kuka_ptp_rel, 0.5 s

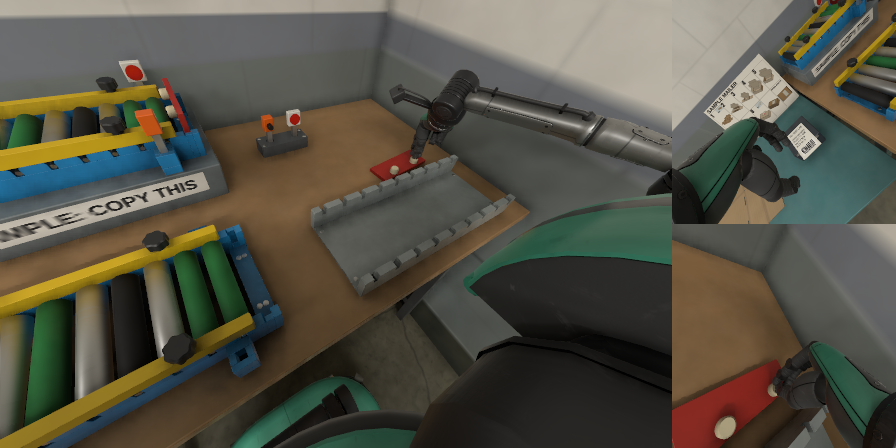R joints 59 92 -56 104 52 -67 73, 490 -549 889, 3 -4 -100, 64 -77 4, 0, tips 15 43 124, 24 49 125, 6 49 124, -10 41 57, -21 41 52. L joints 141 123 -85 108 97 -100 -23, 274 559 1063, 1 0 -100, -98 19 -1, 46, tips 15 -16 124, 24 -78 126, 7 -77 125, -10 -40 66, -22 -39 59. Torso joints 203. Base. Head -32 42. Camera 145 -44 1245, 50 -39 -77, -52 -85 9

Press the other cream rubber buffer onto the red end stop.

R: PTP_REL {A1 -0.43, A2 -0.29, A3 -0.34, A4 -0.31, A5 -0.42, A6 0.58, A7 0.39}
R: SET_ring({ring_x -0.9, ring_y 0.8, ring_z -0.6})
L: PTP_REL {A1 -0.03, A2 -0.14, A3 -0.03, A4 0.11, A5 -0.02, A6 0.04, A7 0.21}
L: GRIP(45.8)
